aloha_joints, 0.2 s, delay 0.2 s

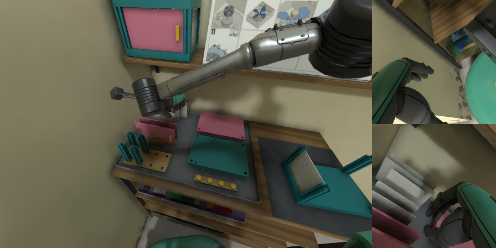R joints 125 11 -117 105 -118 84 -63, 531 4 974, 24 -9 -97, 91 -33 26, 12, tips 15 33 124, 24 60 126, 7 60 125, -10 40 66, -21 39 59. L joints -48 8 -1 86 10 10 -9, 68 249 468, 4 6 -100, -99 10 -3, 96, tips 15 12 123, 21 -106 124, 4 -106 125, -13 -107 122, -28 -104 102. Torso joints 228. Base. Head -6 36. Camera 148 -10 1283, 71 -9 -70, -10 -99 1
[-0.846, 0.144, -0.026, 1.497, 0.175, 0.174, -0.149, 1.00, 0.015, 0.012, 0.123, 0.021, -0.106, 0.124, 0.004, -0.106, 0.125, -0.013, -0.107, 0.122, -0.028, -0.104, 0.102, 2.182, 0.199, -2.038, 1.835, -2.065, 1.462, -1.092, 0.13, 0.015, 0.033, 0.124, 0.024, 0.060, 0.126, 0.007, 0.060, 0.125, -0.010, 0.040, 0.066, -0.021, 0.039, 0.059, 0.228, 0.000, 0.000, 0.000, -0.106, 0.628]

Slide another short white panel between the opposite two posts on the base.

[-0.846, 0.145, -0.026, 1.497, 0.175, 0.174, -0.148, 1.00, 0.015, 0.012, 0.123, 0.021, -0.106, 0.124, 0.004, -0.106, 0.125, -0.013, -0.107, 0.122, -0.028, -0.104, 0.102, 2.069, 0.091, -2.071, 1.502, -2.096, 1.333, -1.234, 0.12, 0.015, 0.033, 0.124, 0.024, 0.060, 0.126, 0.007, 0.061, 0.125, -0.010, 0.040, 0.066, -0.021, 0.039, 0.059, 0.228, 0.000, 0.000, 0.000, -0.106, 0.628]
